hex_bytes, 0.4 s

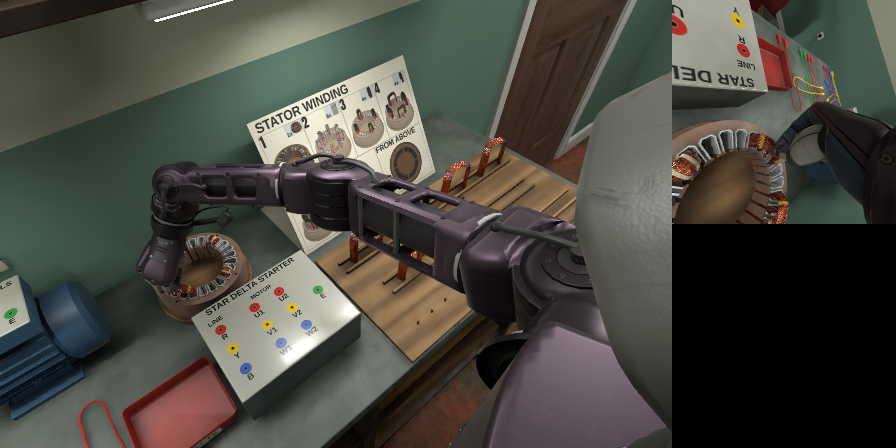R -316 578 388, -22 96 17, -28 10 -95, 0, tips 13 36 103, 14 44 104, 5 37 57, -8 34 52, -17 33 47. Base. Camera 674, -3 74 67, 100 4 0

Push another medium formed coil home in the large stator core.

8148088197FB7F6803FE97EF7468447DE89C84C8018018238057FF8217FA80181A800800800
